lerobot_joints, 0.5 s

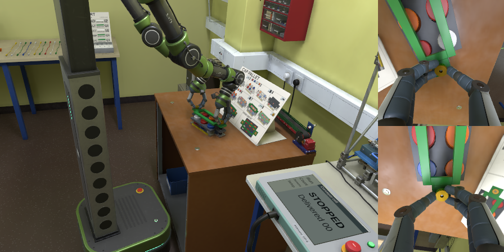R joints -9 25 44 -3 -107 -4, 514 -156 88, 3 0 -100, 97 23 3, 14, tips 0 -16 145, 12 15 147, -12 14 146. L joints -22 26 43 4 -107 5, 484 46 88, 2 -2 -100, -96 29 -3, 14, tips 0 18 144, 12 -12 146, -12 -14 146. Torso joints 793. Base. Camera -277 -1238 826, 42 76 -50, 88 -47 4
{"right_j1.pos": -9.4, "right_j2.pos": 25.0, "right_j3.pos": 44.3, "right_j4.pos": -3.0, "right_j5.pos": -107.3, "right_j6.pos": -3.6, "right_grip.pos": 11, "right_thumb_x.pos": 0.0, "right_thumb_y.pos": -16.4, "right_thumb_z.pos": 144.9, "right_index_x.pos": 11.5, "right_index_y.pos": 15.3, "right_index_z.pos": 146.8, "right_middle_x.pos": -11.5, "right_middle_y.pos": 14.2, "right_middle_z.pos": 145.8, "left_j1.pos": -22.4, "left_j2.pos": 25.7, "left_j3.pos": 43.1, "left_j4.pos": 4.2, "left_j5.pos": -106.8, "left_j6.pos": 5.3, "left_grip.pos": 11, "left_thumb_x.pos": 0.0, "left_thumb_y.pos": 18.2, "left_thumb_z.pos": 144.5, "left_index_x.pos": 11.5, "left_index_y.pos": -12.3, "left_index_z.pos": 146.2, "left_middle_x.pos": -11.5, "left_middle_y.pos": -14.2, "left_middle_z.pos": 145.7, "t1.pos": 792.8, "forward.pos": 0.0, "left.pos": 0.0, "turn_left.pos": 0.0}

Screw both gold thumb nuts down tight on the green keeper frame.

{"right_j1.pos": -0.7, "right_j2.pos": 15.8, "right_j3.pos": 58.3, "right_j4.pos": 35.3, "right_j5.pos": -91.0, "right_j6.pos": 62.4, "right_grip.pos": 0, "right_thumb_x.pos": 0.0, "right_thumb_y.pos": 4.4, "right_thumb_z.pos": 135.4, "right_index_x.pos": 11.5, "right_index_y.pos": -1.6, "right_index_z.pos": 139.9, "right_middle_x.pos": -11.5, "right_middle_y.pos": 0.5, "right_middle_z.pos": 140.1, "left_j1.pos": -31.2, "left_j2.pos": 16.9, "left_j3.pos": 56.5, "left_j4.pos": -35.0, "left_j5.pos": -91.5, "left_j6.pos": -60.6, "left_grip.pos": 0, "left_thumb_x.pos": 0.0, "left_thumb_y.pos": -0.9, "left_thumb_z.pos": 136.0, "left_index_x.pos": 11.5, "left_index_y.pos": 3.3, "left_index_z.pos": 139.3, "left_middle_x.pos": -11.5, "left_middle_y.pos": 0.6, "left_middle_z.pos": 139.8, "t1.pos": 792.7, "forward.pos": 0.2, "left.pos": 0.1, "turn_left.pos": 0.0}
